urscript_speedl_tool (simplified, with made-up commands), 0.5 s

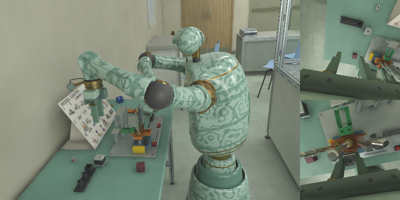R -62 576 1117, -21 98 3, 15 0 99, 27. L -232 407 879, -1 100 0, 15 0 99, 46. Base. Camera 704, -3 37 93, 100 8 0

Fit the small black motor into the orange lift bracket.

right: speedl(in_tool([-0.003, 0.000, 0.008, 0.00, 0.00, 0.00]), a=5)
right: rq_move(212)
left: speedl(in_tool([0.000, 0.000, 0.000, 0.00, 0.00, 0.00]), a=5)
left: rq_move(149)
set_base([0.000, 0.000, 0.000])
